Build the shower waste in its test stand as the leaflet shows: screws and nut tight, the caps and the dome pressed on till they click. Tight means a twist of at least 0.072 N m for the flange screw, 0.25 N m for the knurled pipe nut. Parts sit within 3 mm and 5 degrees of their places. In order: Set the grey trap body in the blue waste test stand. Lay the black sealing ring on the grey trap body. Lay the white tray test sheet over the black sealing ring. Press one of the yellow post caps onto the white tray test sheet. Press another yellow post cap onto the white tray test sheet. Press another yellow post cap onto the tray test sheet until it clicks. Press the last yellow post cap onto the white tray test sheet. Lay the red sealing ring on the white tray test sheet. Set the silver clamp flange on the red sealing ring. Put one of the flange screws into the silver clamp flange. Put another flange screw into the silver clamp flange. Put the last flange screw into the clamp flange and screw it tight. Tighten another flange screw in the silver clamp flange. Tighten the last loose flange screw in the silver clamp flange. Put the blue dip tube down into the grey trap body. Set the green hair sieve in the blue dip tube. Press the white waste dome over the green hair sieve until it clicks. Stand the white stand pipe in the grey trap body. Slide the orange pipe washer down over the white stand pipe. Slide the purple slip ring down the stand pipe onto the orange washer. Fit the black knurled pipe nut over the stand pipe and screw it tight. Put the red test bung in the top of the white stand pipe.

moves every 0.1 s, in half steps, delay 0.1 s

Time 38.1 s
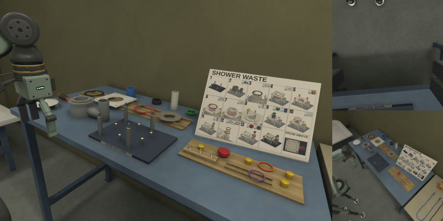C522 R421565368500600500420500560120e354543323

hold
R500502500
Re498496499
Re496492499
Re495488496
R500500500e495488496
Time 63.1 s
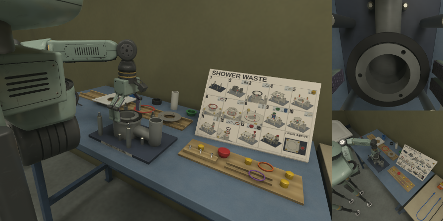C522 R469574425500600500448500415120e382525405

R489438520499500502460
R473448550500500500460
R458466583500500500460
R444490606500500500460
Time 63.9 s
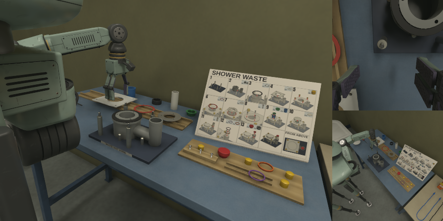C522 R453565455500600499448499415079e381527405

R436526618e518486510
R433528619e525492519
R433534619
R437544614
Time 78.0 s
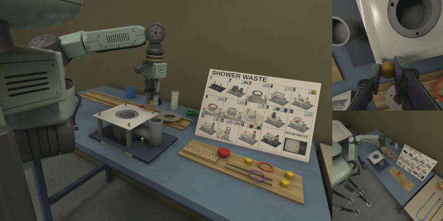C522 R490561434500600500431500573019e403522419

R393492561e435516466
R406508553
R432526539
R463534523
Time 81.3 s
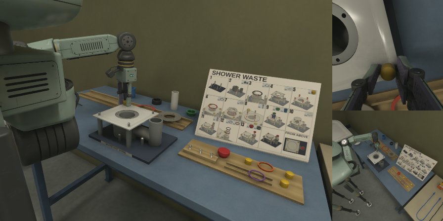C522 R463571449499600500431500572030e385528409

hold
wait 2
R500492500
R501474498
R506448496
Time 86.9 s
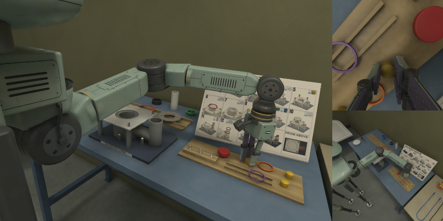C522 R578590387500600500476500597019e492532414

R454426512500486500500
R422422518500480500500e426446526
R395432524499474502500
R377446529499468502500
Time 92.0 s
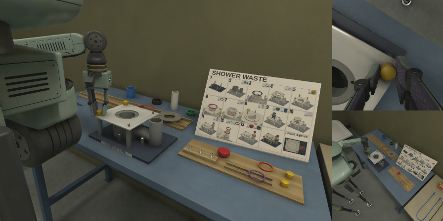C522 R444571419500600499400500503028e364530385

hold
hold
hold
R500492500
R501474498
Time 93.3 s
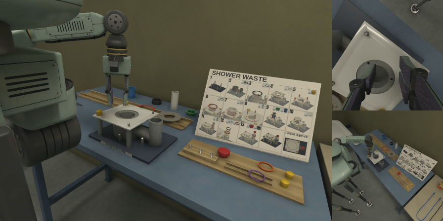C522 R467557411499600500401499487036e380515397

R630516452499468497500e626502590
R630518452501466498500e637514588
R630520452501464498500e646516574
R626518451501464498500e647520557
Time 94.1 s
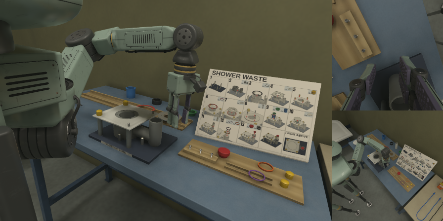C522 R523564389499600499421499439036e445516425

R630518452501462498500e635508482
R632520453501462498500
R632520453501464496500e625508459
R627520454501466496500e626530458
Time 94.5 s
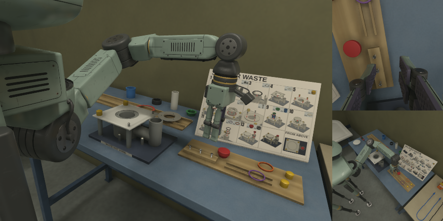C522 R547567381498600499437498422036e467517421

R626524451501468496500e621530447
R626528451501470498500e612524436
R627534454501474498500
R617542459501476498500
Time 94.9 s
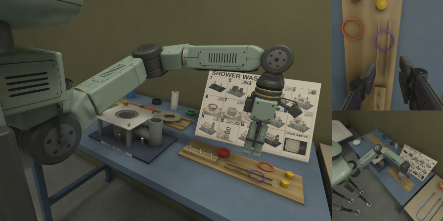C522 R573571371499600499457499410036e492522409

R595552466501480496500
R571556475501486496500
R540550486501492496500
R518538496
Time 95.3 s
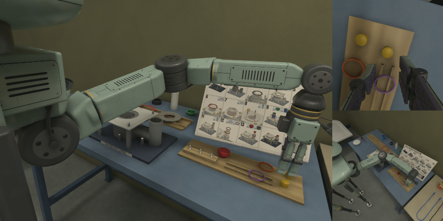C522 R593581363499600499470499405036e509528396

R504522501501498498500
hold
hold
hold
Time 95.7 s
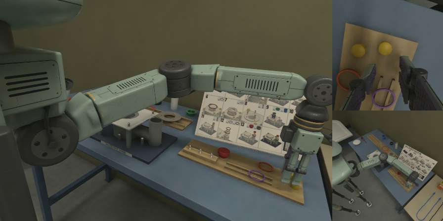C522 R595586362500600500472500404036e511531395

R504494501500512500500
R508488501500528500500
R518486497500552500500
R525490496500572500500
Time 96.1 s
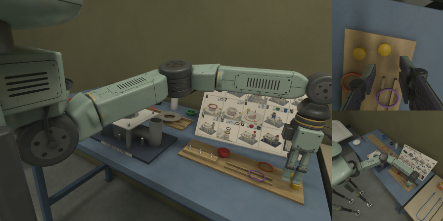C522 R596584363500600499459499409036e511530394

R529500495500582500500
R528508497501578498500
R518514496501558498500
R509514497503536499500
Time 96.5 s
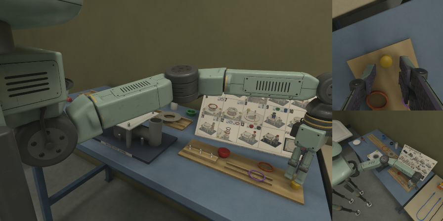C522 R602584362500600499418500443036e515533389

R503510499502516501500
hold
hold
hold
R499506502
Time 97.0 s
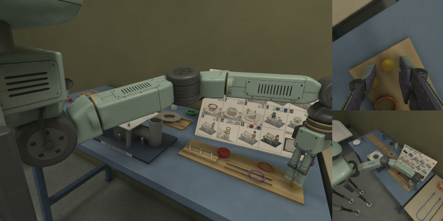C522 R602586361500600500412500452036e516534387

R499512502
R499520502
R500524500
R500522500
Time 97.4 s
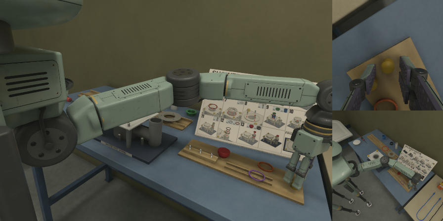C522 R602590362500600500412500452036e516536388

R500518500
hold
hold
hold
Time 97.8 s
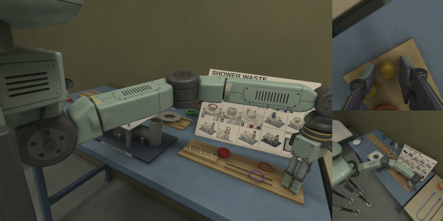C522 R602592362500600500412500452036e516537389

R500500500498500499464
hold
R500500500500500500500
hold
hold
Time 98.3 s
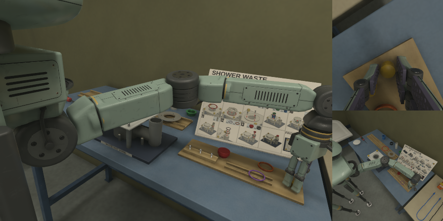C522 R602592362500600500412500452021e516537389

hold
hold
hold
hold
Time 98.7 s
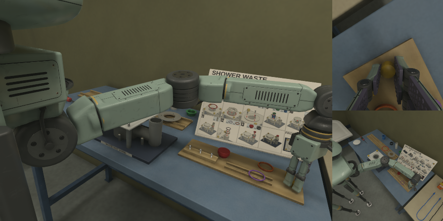C522 R602592362500600500412500452020e516537389

hold
R500484500
R495466503
R470444509500498500500
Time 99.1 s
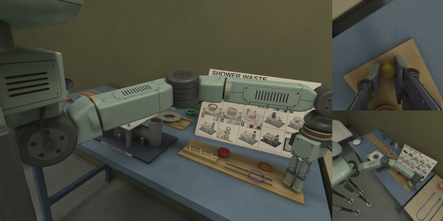C522 R602590362500600500412500452019e516535389

R439432518500496500500
R406432530500494500500
R384444537499494502500
R373458540499494502500
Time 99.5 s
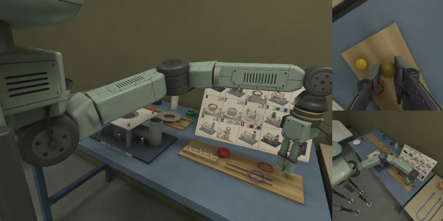C522 R591578365501600501413501450019e507528398

R368464541499494504500
R367468540499492504500
R365470539499490504500
R362472541499490504500
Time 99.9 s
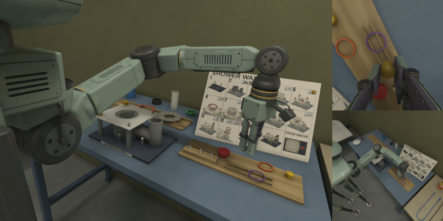C522 R561570374501600501416501445019e478521418

R362472541499490504500
R363472543499492504500
R366472542499492502500
R364474541499490502500
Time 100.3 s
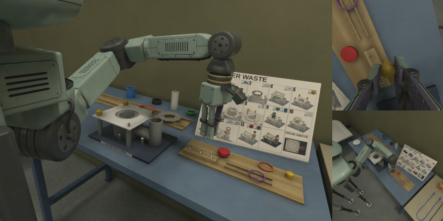C522 R536565382501600501420501440019e458519424

R362474541499490504500
R362478541499492504500
R363480543499492504500e353516481
R366488542499492502500e344508461
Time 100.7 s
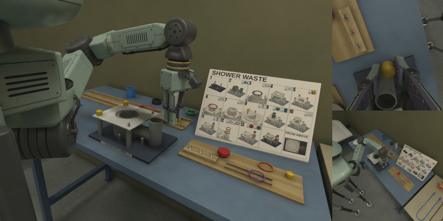C522 R508559390501600501424501435019e428521426

R367496540499494502500e339498438
R388512532499496502500e367506437
R411528525499496504500e391502436
R446536516e432504456
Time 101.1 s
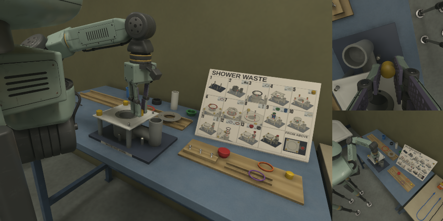C522 R482559398501600501427501432019e397523416

R477530507e470506482
R495518503500500500500e491508497
hold
hold
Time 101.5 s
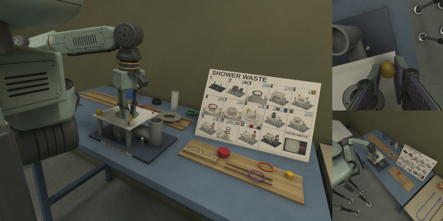C522 R475565400500600500428500431019e388524410

hold
R502506501
R502512501
R501514498
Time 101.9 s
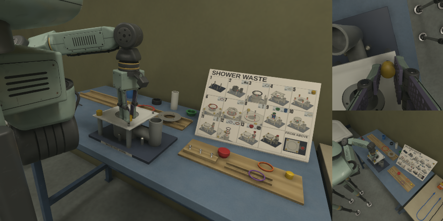C522 R475565400500600500428500431019e388525410

R500512500
R500510500
R500506500
R500506500
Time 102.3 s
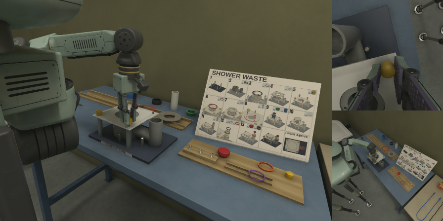C522 R475567400500600500428500431019e387526411

hold
hold
R501502498
hold
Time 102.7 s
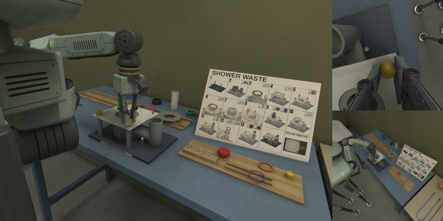C522 R475568400500600500428500431019e387526411

hold
R500504500
R500508500
R502512501
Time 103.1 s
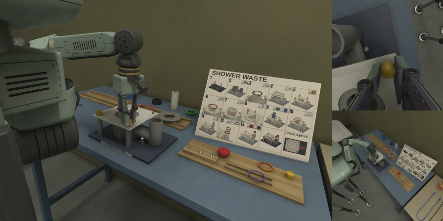C522 R475569400500600500428500431019e387526411

R502514501
R502514501
R503514499
R503516499
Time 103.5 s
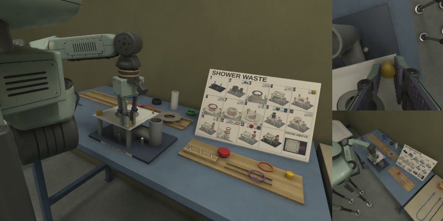C522 R475570400500600500428500431019e387527411

hold
hold
R503516499498500499515
R503516499498500499512
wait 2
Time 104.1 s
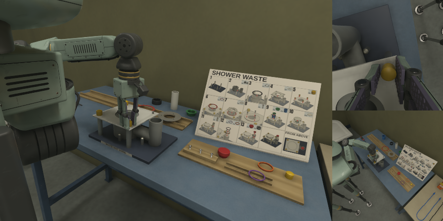C522 R475571400500600500428500431027e387528411

hold
hold
hold
hold
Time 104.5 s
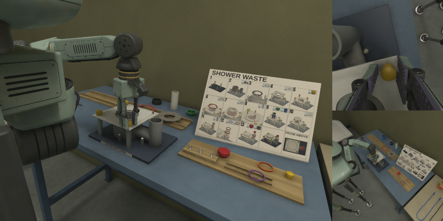C522 R475571400500600500428500431031e387528411

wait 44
R498492499
R500472500
R506446500
R518434496500498500504
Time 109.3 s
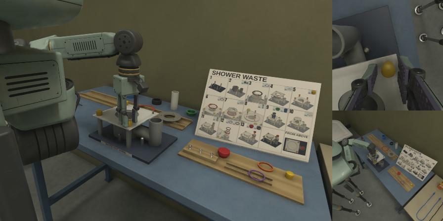C522 R476565400500600500428500431032e388525411

R554442489
R590462482500496500500
R618484474500496500500e621442536
R630500471500494500500e644476550
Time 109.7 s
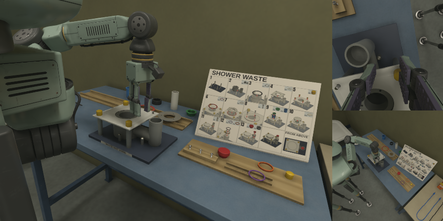C522 R489557398500600500429500429036e399516414

R634510471500492500500e656508556
R634518471501492498500e650506537
R633522473501492498500e648516524
R633522473501492498500e645520513
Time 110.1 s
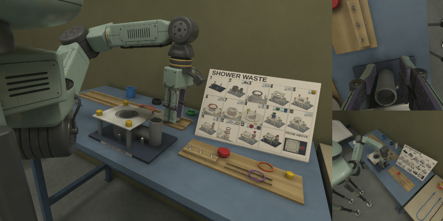C522 R516559391499600500433499426036e430513423

R633524473501492498500e637512495
R637524470501490496500e633502479
R634524471501490496500
R633524473501490496500
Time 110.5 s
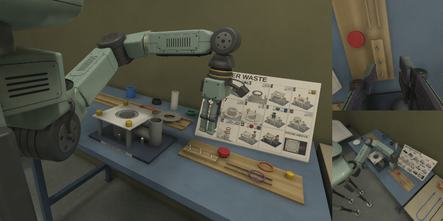C522 R544564385499600499438499422036e459516422

R633526473501492498500
R632524472501492498500
R634528471501492496500
R632534472501492496500
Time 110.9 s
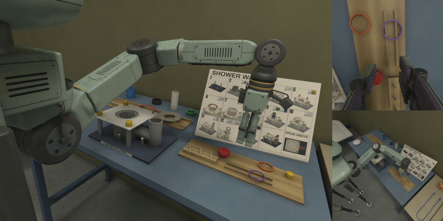C522 R575569379499600499443499418036e491519409

R627542473501492496500
R622548475501494498500
R601554481503496499500
R572556486503496497500
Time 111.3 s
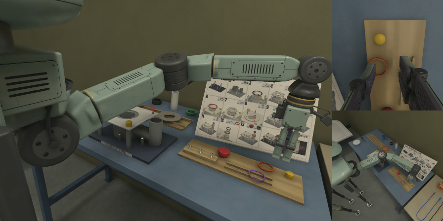C522 R599578373498600499447498415036e512528392

R540548494
R519538500
R506520502
hold
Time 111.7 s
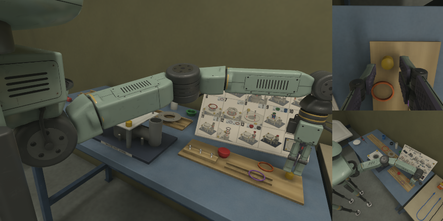C522 R604586372499600500448500415036e516532387

hold
hold
R499508502
R500514500
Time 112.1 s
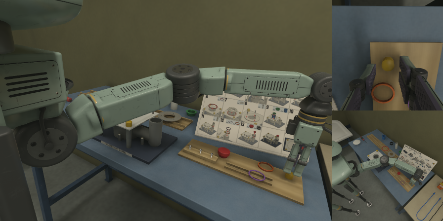C522 R604586372500600500448500415036e516532388

R498522499
R500524500
R499524502
R500518500
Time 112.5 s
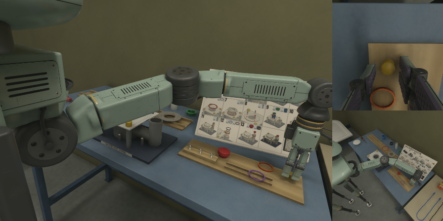C522 R604591373500600500448500415036e516535389

R500510500
hold
hold
R501500498500500500464
hold
